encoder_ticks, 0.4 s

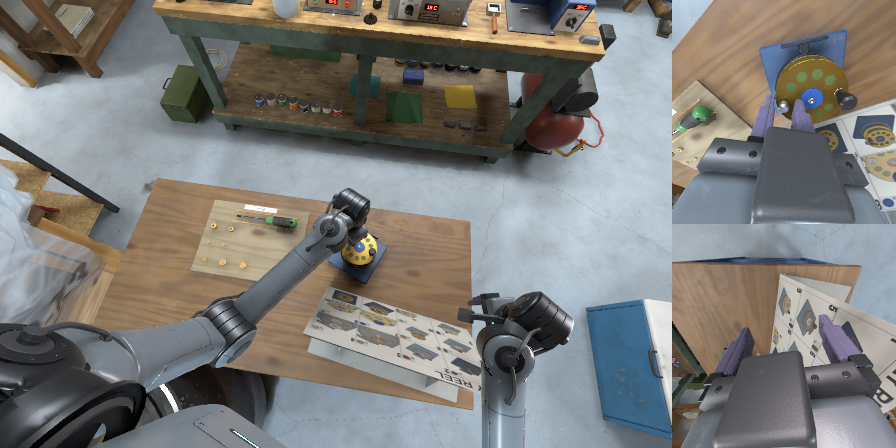R joints 1 16 -19 113 40 -114 40, 401 -246 199, 0 0 -100, -86 -52 0, 94. L joints 10 -3 -16 83 9 -93 -17, 479 132 100, 0 0 -100, -42 -91 0, 28. Torso joints 654. Base. Camera 210 27 912, 33 18 -93, 47 -88 0
2059,2225,1837,3329,2507,754,2504,94,2162,2019,1865,2992,2145,988,1857,28,654,0,0,2048

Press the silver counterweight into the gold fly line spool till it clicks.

2059,2225,1837,3330,2506,753,2505,94,2171,2029,1819,3010,2312,960,1735,28,653,0,0,2048
